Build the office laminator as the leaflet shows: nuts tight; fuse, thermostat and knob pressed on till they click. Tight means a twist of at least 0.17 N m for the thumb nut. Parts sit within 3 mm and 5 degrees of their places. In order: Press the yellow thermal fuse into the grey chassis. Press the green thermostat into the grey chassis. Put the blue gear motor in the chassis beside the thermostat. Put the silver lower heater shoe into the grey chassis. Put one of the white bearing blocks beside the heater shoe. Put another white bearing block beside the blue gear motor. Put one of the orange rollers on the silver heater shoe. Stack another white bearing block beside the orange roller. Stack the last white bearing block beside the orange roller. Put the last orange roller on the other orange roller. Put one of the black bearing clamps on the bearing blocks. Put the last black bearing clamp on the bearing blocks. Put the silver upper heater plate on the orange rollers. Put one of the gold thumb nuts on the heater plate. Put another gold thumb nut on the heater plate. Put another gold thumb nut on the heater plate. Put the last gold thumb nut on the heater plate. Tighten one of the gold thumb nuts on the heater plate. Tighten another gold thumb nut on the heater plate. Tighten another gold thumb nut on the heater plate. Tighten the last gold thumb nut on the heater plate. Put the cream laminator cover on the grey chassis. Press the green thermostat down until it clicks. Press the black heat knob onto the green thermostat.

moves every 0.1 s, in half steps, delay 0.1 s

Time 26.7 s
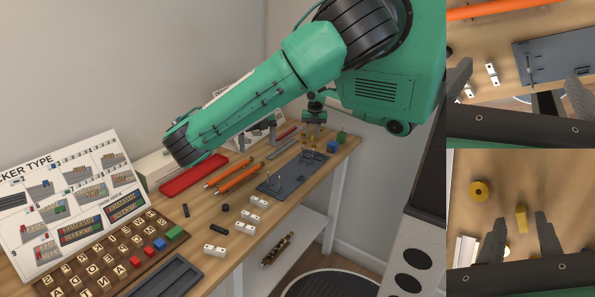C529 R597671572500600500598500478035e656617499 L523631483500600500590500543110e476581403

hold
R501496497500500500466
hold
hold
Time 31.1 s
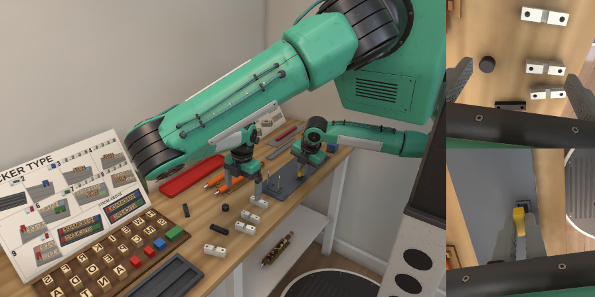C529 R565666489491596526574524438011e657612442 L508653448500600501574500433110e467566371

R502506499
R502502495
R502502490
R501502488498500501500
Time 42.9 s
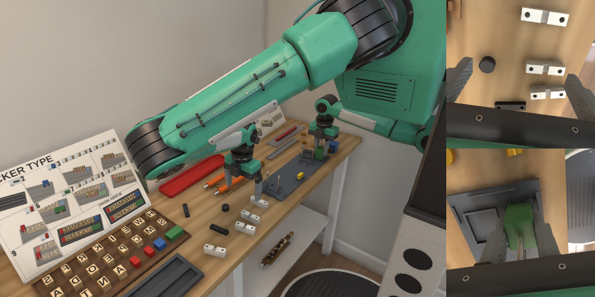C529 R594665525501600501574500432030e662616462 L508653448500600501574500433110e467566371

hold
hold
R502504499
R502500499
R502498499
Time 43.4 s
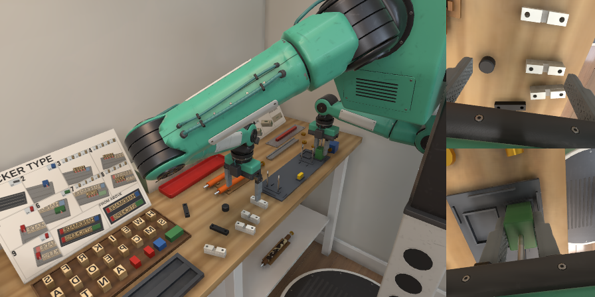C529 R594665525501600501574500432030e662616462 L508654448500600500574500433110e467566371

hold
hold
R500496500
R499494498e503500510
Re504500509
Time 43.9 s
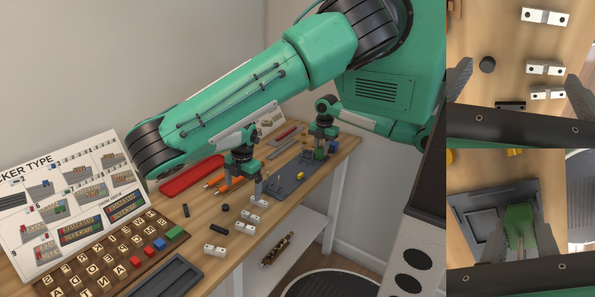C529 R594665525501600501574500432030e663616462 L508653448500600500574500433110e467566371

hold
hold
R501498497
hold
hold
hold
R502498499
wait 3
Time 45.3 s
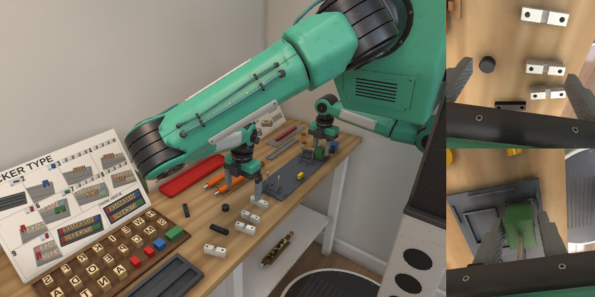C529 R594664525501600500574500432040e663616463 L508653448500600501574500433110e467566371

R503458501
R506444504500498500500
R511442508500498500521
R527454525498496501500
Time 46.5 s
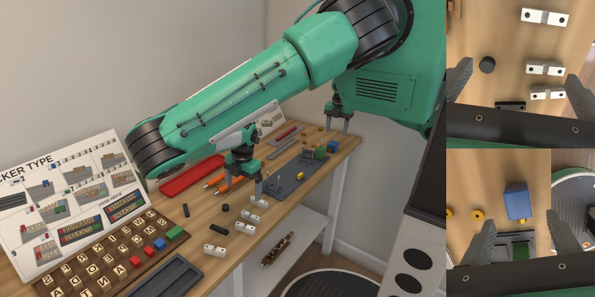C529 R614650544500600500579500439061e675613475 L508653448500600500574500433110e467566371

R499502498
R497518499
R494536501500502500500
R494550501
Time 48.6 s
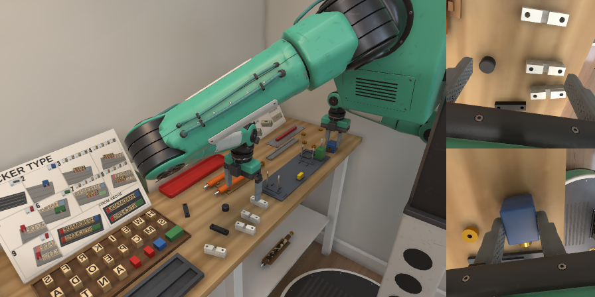C529 R613666544501600500578499437038e672614473 L508653448500600500574500433110e467566371

hold
R501470497
R500438496
R495414494498500501500e500502518
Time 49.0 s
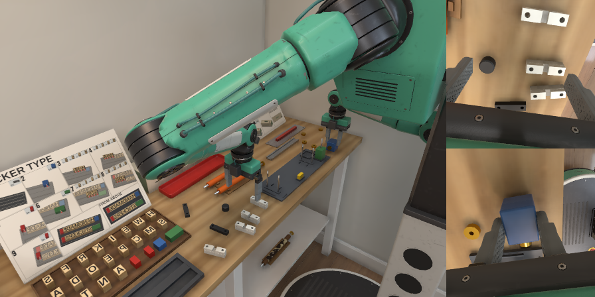C529 R613660544501600500578500437038e673614473 L508653448500600500574500433110e467566371

R486406493e489506528
R471414490496502500500e469512533
R459428484491504500500e463512542
R444436480490504498500e508492600
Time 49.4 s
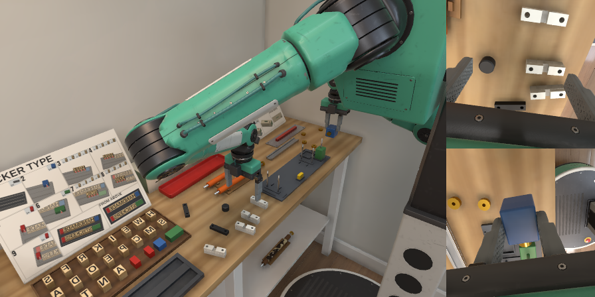C529 R605641541500600496577497436038e668616480 L508653448500600500574500433110e467566371

R430440478490502498500e544466663
R426458475490502498500e534456672
R425500474488504499500e499468627
R429542472488504499500e483478586
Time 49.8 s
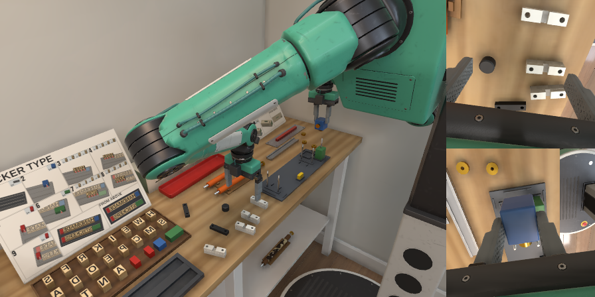C529 R592635537503600491576492435038e673609510 L508653448500600500574500433110e467566371

R445580473491504500500e489484552
R466594481e493496517
R484584490e493506495
R494560496
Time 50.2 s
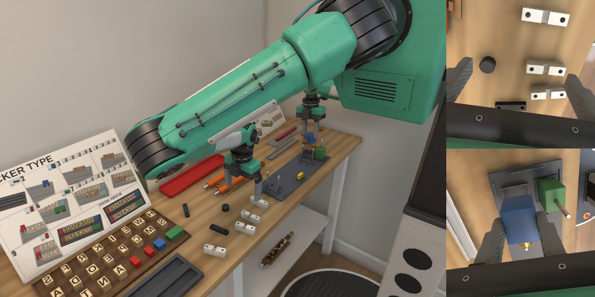C529 R583653534503599487575489434038e671608516 L508653448500600500574500433110e467566371

R499530498498500501500
hold
hold
hold
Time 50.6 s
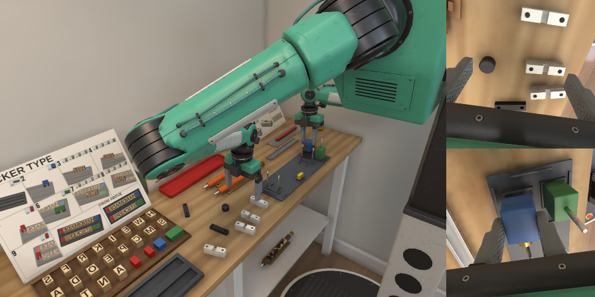C529 R583657533503599486575488434038e670608515 L508653448500600500574500433110e467566371

R498512492
R496524487
R497522490
R500512496501500502500
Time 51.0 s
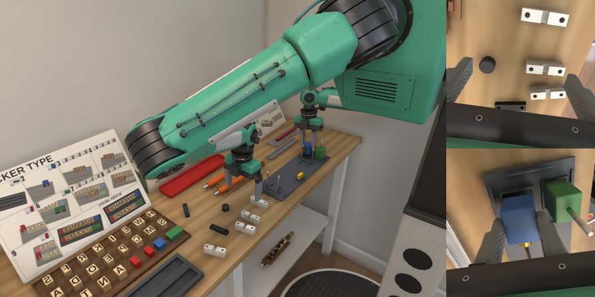C529 R582661532503599486575488434038e670609513 L508653448500600500574500433110e467566371

R502504499
R501502502
R499498507
R499498507502500499500
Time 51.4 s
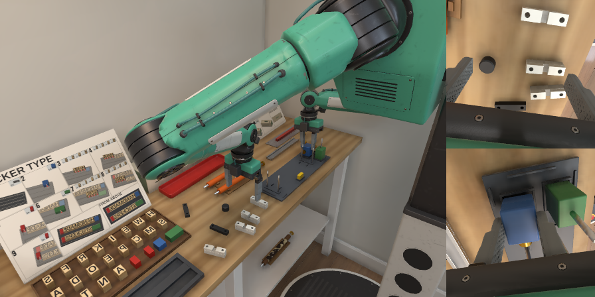C529 R582662532503599486575488434038e670609513 L508653448500600500574500433110e467566371

R498500505507502501500
R498502501515502504500
R498504501520500504500
R498504501520500504500
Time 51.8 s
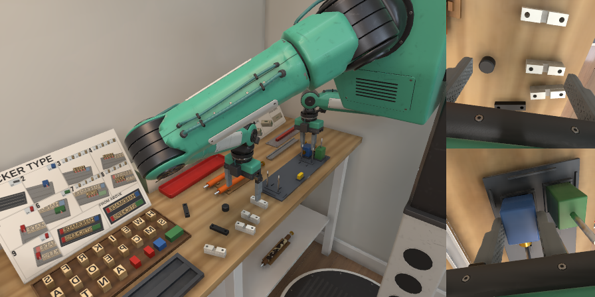C529 R582663532502600495574495433038e671609512 L508653448500600501574500433110e467566371

R498504501515500504500
R497506499
R499504498505500502500
R499504498
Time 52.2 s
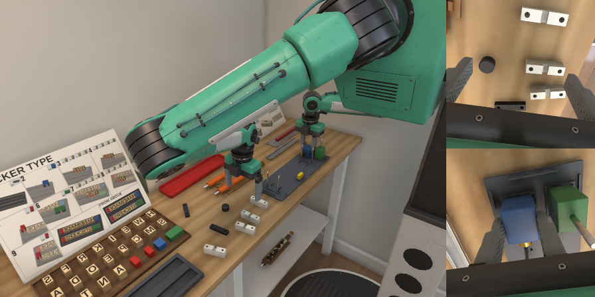C529 R582664532501600500574499433038e672609511 L508653448500600500574500433110e467566371

hold
hold
R502498499500500500500
hold
hold
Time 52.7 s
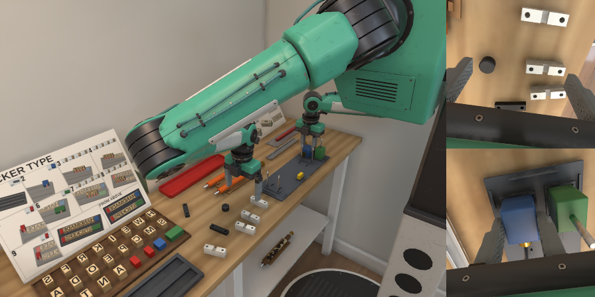C529 R582664532501600501574499433038e672609511 L508653448500600500574500433110e467566371

hold
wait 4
R502498499500500500514
R502498499500500500507
hold
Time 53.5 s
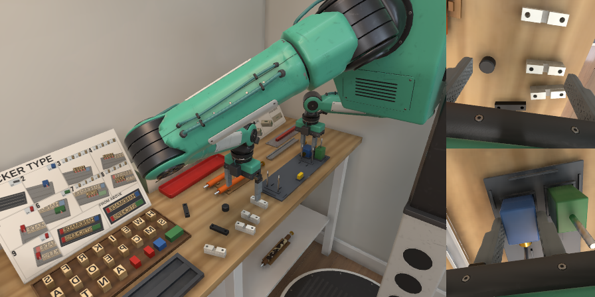C529 R582664532501600501574499433052e672609511 L508653448500600500574500433110e467566371

hold
R502494499 L499500494500498500476
R499474498501500502500 L488502470500492500500
R498452501 L472504442500484500500
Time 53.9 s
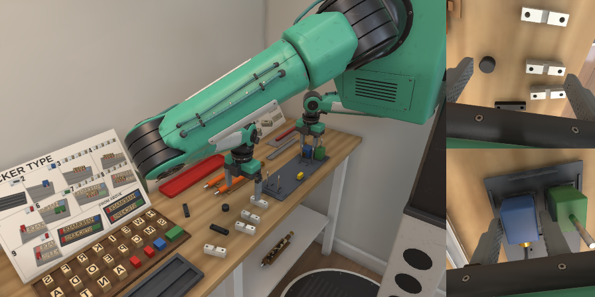C529 R582663532501600501574499433045e673609511 L508654447500600500575500434088e467565368

R499438503 L459504418500478500500
R497438512500500500517 L451502406500474500500
R493460541 L448504401500472500500
R490486571 L447504399500472500500
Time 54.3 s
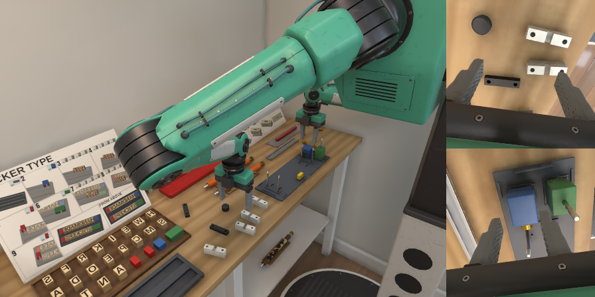C529 R581651534500600501574501433055e671608515 L499655429501600500585500448086e469557349

R488506595e472488549 L447504399500472500500
R486514604e470486552 L450502404501472502500
R484516605 L460502421498478501500
R483516599499500503500 L472500442500484500500
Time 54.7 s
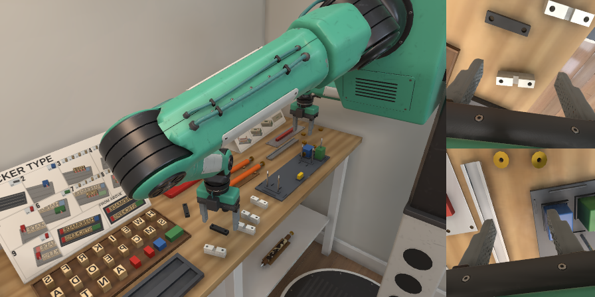C529 R578652554501600501574500433062e664606525 L487656408500600501594500466086e474546332

R487514579 L488500470500492500500
R494510556
R498506528
hold
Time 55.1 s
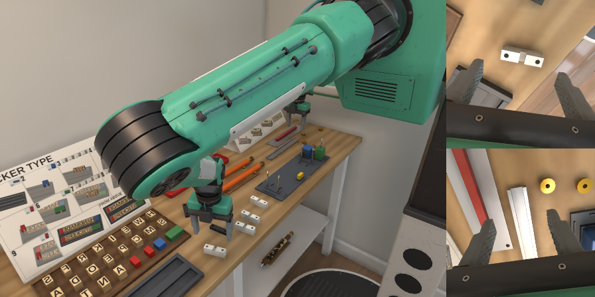C529 R575655569500600500574500433062e659604530 L485656403500600500596500471086e475544330

R502498499
L502498499
R500500496500500500490
R489506481
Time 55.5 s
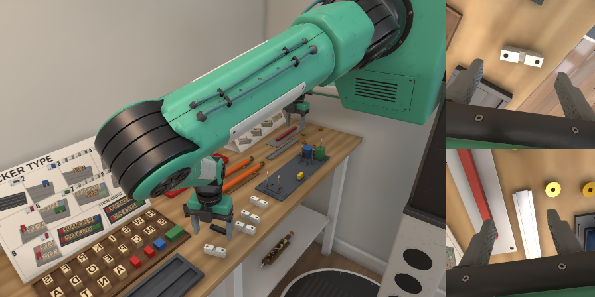C529 R575655570500600500574500433062e659605529 L485656403500600500596500471086e475544330

R475510466
R459514446
R447520436
R443526432e455522475
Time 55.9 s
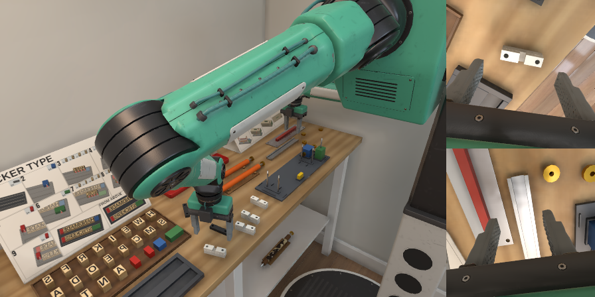C529 R568658561500600500574500433052e653608525 L485656403500600500596500471086e475544330

R446532437e456518477
R457540447
R470546461
R487546477
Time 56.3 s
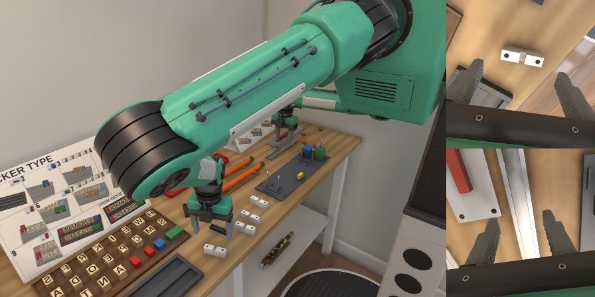C529 R557666549500600500574500433052e646612519 L485656403500600500596500471086e475544330

R498540492
R504522498
hold
hold
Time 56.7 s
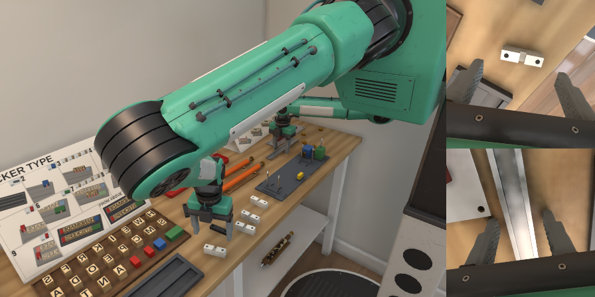C529 R556673547500600500574500433052e645613518 L485656403500600500596500471086e475544330

R503500501502500499467
hold
R502498499500500500500
hold
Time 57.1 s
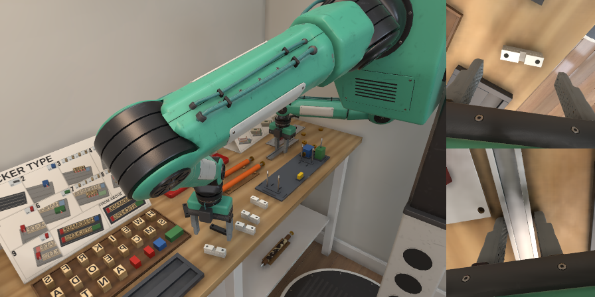C529 R556673547501600501574500433030e645613518 L485656403500600500596500471086e475544330

R503498501
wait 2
R502494499
R500470500
R502444499
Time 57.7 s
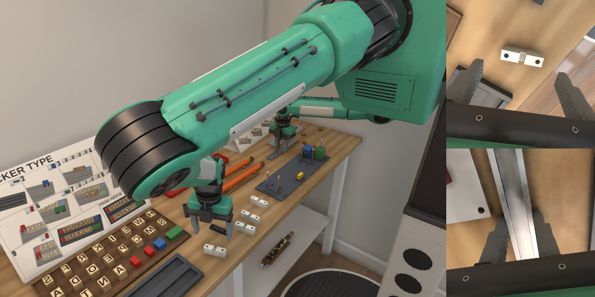C529 R557672547500600500574500433030e645613518 L485656403500600500596500471086e475544330

R503428492
R504426476497500499500e501496511
R501432446496500495500
R500438420495500494500
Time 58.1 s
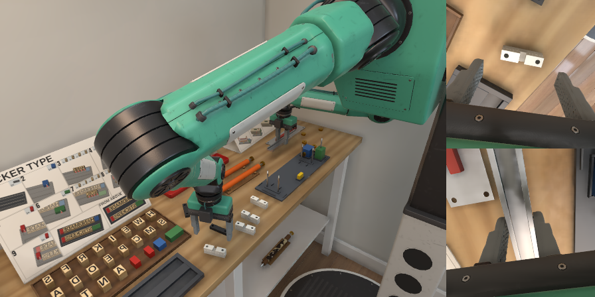C529 R557657544501600500574499433030e646612519 L485656403500600500596500471086e475544330

R499440405493500495500
R498440403494500496500
R496448400493500495500
R495458396493500495500e473508482
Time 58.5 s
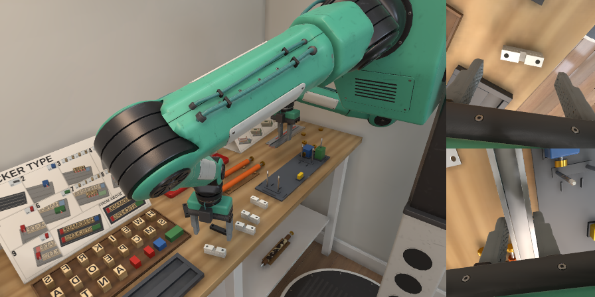C529 R556645524504600496574494433030e642615511 L485656403500600500596500471086e475544330

R496474393493500495500e482498504
R498494394494498496500e486496509
R498522403494500496500e490504489
R498548421494500496500
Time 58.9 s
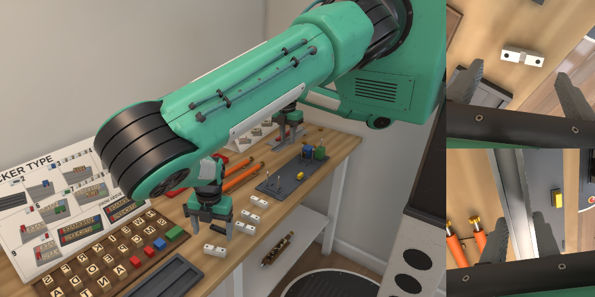C529 R555641502508599492574489434030e639616511 L485656403500600500596500471086e475544330

R500576449
R503592474
R505582493
R504560500e508500498
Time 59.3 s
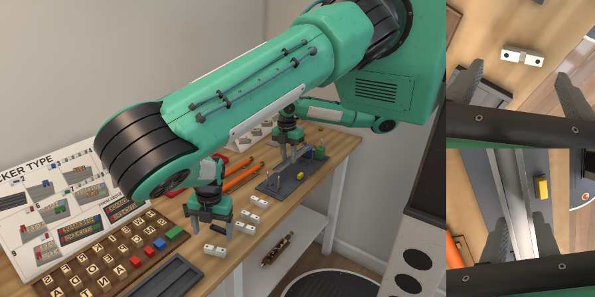C529 R555658492510599489574486434030e642617505 L485656403500600500596500471086e475544330

R504530503
R503510501
hold
hold
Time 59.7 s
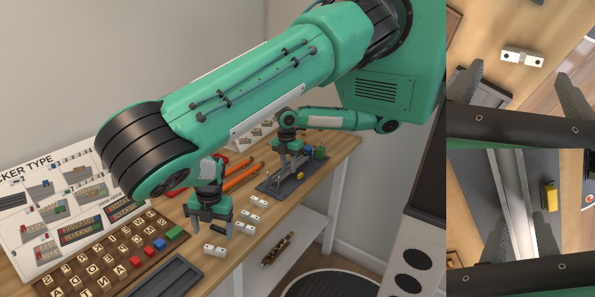C529 R555664493509599489574486434030e643617505 L485656403500600500596500471086e475544330

R502510495
R503522492
R504522494
R504512498502500499500
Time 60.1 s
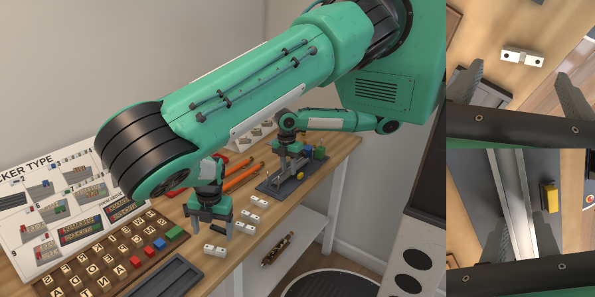C529 R555667492509599489574486434030e643617504 L485656403500600500596500471086e475544330

R505504502
R506500504
R506500504501500497500
R503502501503500496500
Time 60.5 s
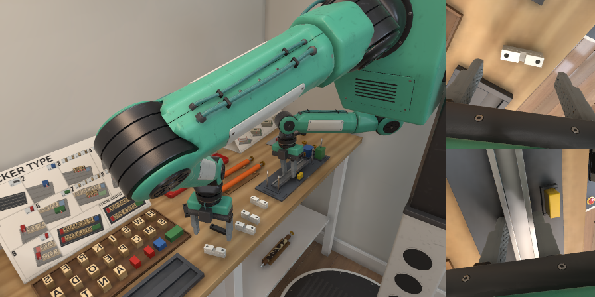C529 R555669492510599490574486434030e643617504 L485656403500600500596500471086e475544330

hold
R500498500
R498498501502500499500
R496498502
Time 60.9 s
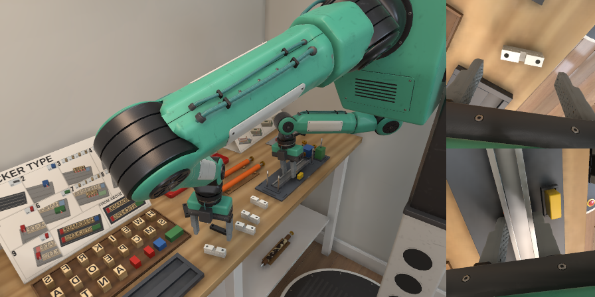C529 R555669492511599491574486434030e642618504 L485656403500600500596500471086e475544330

R499500503505500506500
R501502502511500513500
R503502501513500514500
R504502500512500512500
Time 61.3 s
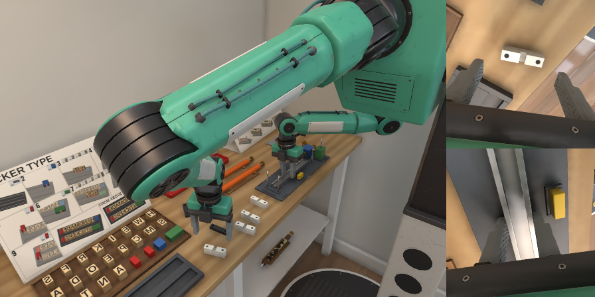C529 R554670492506600497574493433030e644618504 L485656403500600500596500471086e475544330

R504502498509500509500
R504504498
hold
R504502500499500498500
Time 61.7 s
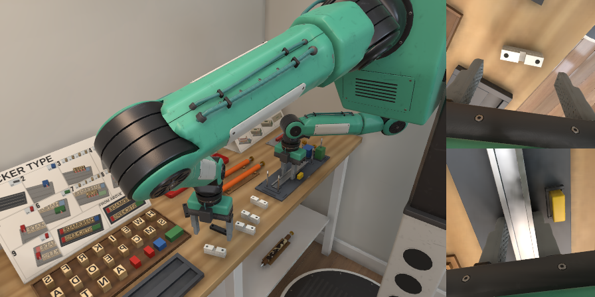C529 R555670492501600502574501433030e647617503 L485656403500600500596500471086e475544330

hold
hold
R503498501500500500500
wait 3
R502498499500500500515
